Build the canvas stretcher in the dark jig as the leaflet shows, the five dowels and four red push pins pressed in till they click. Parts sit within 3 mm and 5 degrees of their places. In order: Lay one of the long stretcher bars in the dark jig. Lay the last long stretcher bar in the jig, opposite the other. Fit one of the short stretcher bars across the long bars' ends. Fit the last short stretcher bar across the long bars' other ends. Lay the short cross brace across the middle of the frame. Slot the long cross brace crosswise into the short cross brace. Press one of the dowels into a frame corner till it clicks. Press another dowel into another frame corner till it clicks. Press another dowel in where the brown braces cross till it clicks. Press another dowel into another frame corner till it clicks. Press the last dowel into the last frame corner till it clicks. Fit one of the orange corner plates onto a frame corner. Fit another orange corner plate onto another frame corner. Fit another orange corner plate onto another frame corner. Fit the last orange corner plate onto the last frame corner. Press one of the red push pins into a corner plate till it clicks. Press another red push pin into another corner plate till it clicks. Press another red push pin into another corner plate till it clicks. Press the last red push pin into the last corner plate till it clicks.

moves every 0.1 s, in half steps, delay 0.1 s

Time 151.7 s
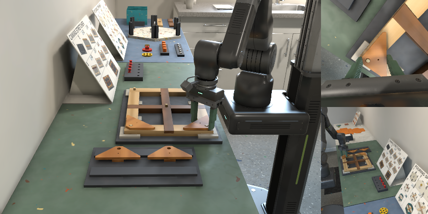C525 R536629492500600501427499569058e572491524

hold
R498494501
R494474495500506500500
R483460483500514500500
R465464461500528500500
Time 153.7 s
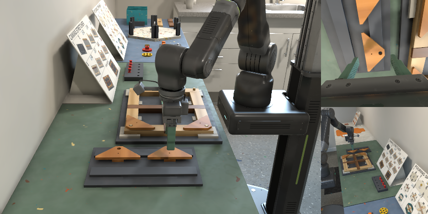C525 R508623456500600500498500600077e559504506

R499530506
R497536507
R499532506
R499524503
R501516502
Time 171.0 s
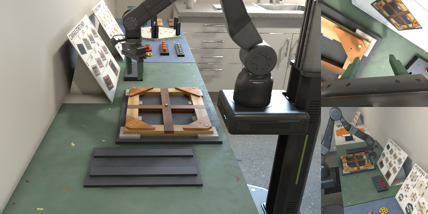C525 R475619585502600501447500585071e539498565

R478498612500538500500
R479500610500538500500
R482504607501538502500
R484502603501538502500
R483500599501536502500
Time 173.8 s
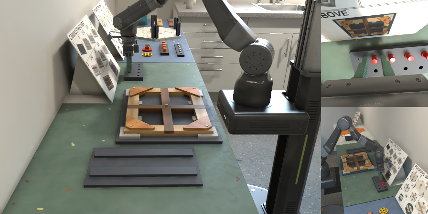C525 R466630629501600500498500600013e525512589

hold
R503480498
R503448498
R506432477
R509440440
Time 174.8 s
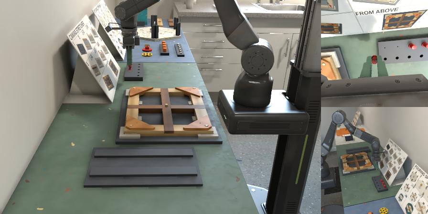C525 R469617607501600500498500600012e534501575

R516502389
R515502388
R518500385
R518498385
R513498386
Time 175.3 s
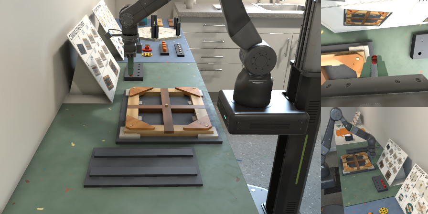C525 R472617577501600500498500600012e540497561

R509498387
R509498387
R512496387
R516496389
R518496393
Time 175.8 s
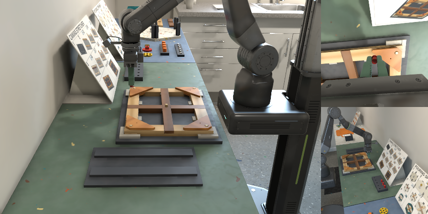C525 R475617547501600501498500600012e544496548

R516500394
R515502395
R515500395
R515498395
R517498398
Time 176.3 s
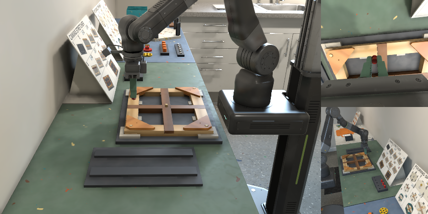C525 R479617518501600500498500600012e546497536

R516502407
R513504420
R509506440
R507508461
R504506481
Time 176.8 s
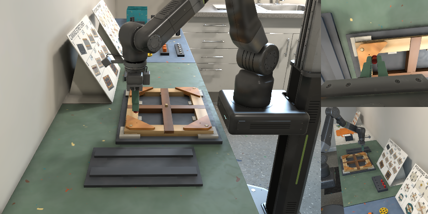C525 R482618495501600500498500600012e547500525

R503502493
hold
R502498503
hold
hold
hold
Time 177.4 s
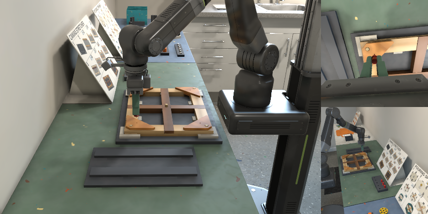C525 R482619492501600500498500600012e547501524

R501498504
hold
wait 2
R504508499
R506518498
R506520498
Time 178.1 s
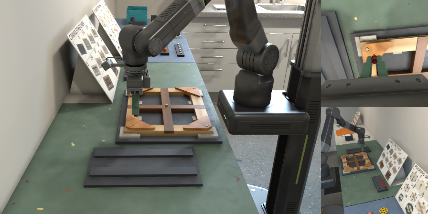C525 R483620492501600500498500600012e546502523

R503516501
R501514502
R501512502
R502512503
R502514503
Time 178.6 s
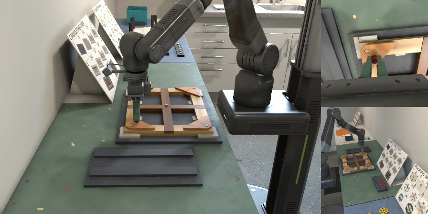C525 R483624492501600500498500600012e544503522

R502514503
R502512503
R502506503
R502502503
hold
hold
R501498502500500500500
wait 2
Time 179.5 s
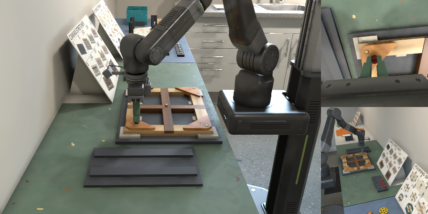C525 R483625492501600500498500600012e544503521

hold
R501498502500500500515
R501498502500500500514
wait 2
R502490506
R503468515
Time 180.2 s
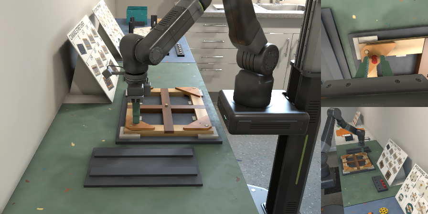C525 R483625492501600500498500600026e544503522

R501454536
R494462572
R490480602500500500506
R488488613
R488490613
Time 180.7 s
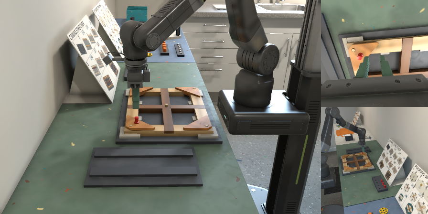C525 R481618506501600500498500600026e547498531

R490496612
R490500612
R490500612
R488500613
R488500613
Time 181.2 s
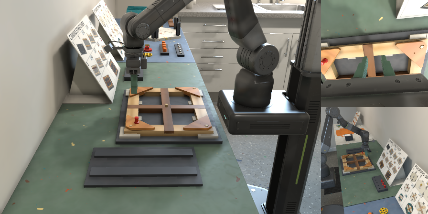C525 R478617538501600499498501600032e545495546

R489500610503500501500
R489498610
R488498613
R486496617
R488496616
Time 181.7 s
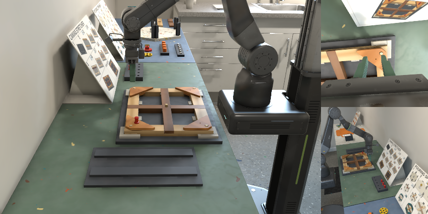C525 R474617568501600500498500600032e541496559

R491498611
R494500607
R492500608
R490500609
R488498608
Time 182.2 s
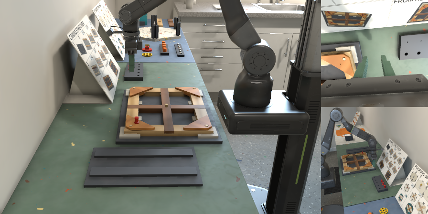C525 R471617598501600500498500600032e537500572

R488498608
R487498611
R487500611
R489504603
R493508585
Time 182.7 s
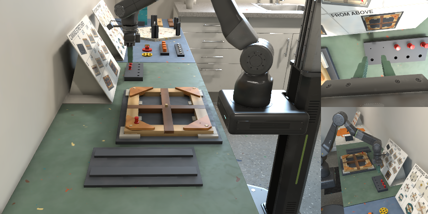C525 R468617625501600500498500600032e532505584

R496512561
R499512537
R500506514
hold
R502498499
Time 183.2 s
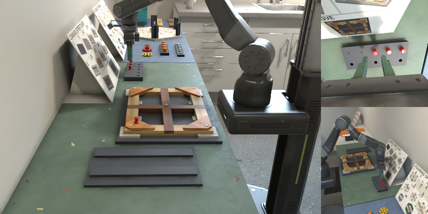C525 R467620639501600500498500600032e528511592

hold
hold
R502498496
R503498493
hold
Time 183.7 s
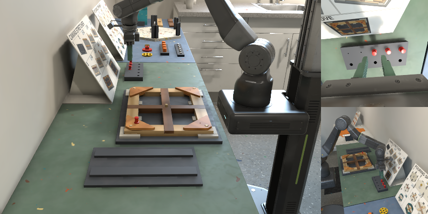C525 R467620639501600500498500600032e528510592

hold
R501498497
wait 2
R500512500
R497530499
R497538499
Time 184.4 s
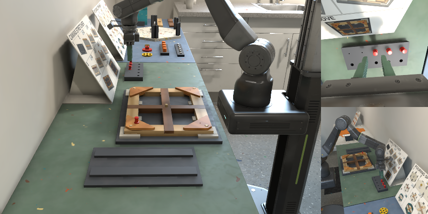C525 R466622639501600500498500600032e527512593

R501536497
R503526498
R503518498
R502510499
hold
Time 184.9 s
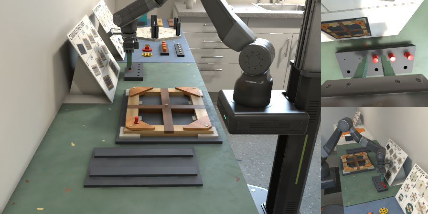C525 R466630639501600500498500600032e524515594

hold
R503498498500500500468
hold
hold
hold
hold
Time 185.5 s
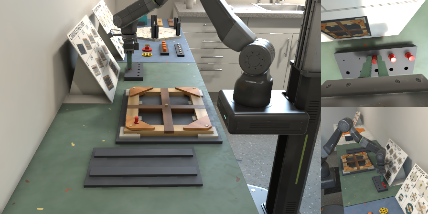C525 R466630639501600500498500600012e524515594

hold
R502490499
R503464498
R504438492
R508424470
R510428444
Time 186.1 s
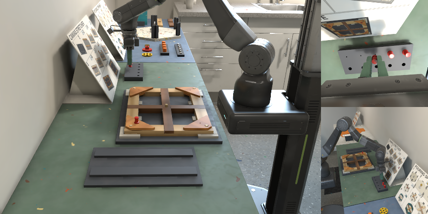C525 R466621638501600500498500600012e529509591

R515448419
R517472405
R521488398
R522496395
R522498395
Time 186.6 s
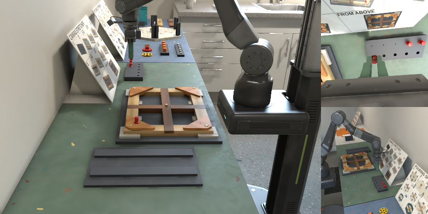C525 R470612618501600501498499600012e536501579

R520498396
R520498396
R522496395
R525494395
R527496399
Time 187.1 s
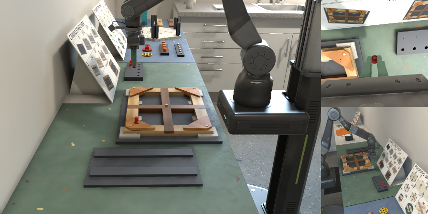C525 R475612590501600501498499600012e543495566

R525504402
R523512414
R518520431
R513524452
R509526474
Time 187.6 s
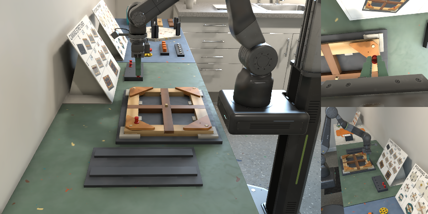C525 R481614566501600501498499600012e548493557

R505522489
R503512498
hold
hold
hold
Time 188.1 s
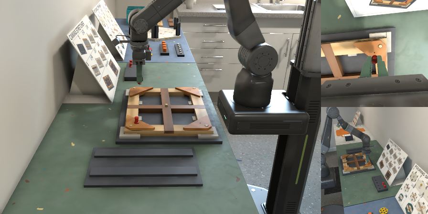C525 R482619563501600500498500600012e546494555

hold
hold
R501500502
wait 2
R498510501
R496520498
R496522498
R499516498
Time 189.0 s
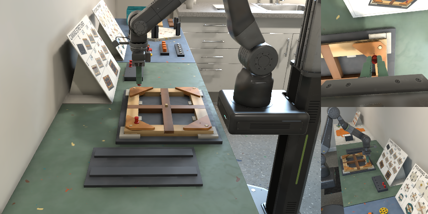C525 R481622563501600500498500600012e543496555

R500514500
R500514500
R500514500
R500516500
R500516500
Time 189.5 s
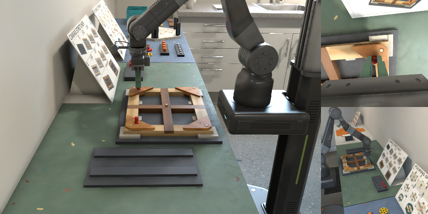C525 R480625562501600500498500600012e540497554

hold
R500506500
R500504500
hold
hold
R500500500
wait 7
R503498501500500500515
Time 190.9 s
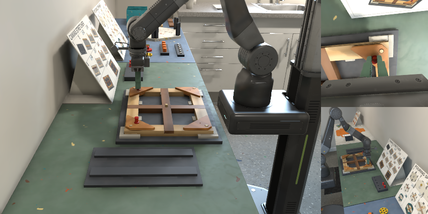C525 R480625562501600500498500600012e540497554

R503498501500500500514
hold
R500500500
R501494502
R500472510
